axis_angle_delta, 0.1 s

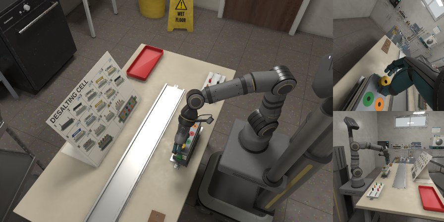R 338 277 116, 0 0 -100, 16 99 0, 37, tips 12 12 105, 20 62 105, 6 62 105. Base. Camera 189 754 1033, 24 -54 -80, -92 -40 0

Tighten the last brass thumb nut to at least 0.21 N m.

position: -0.9 1.2 0.0; rotation: -0.01 0.00 1.00 3.8; gripper: 2.5; thumb: 0.2 0.5 -0.1; index: 0.0 0.0 0.0
base: 0.0 0.0 0.0
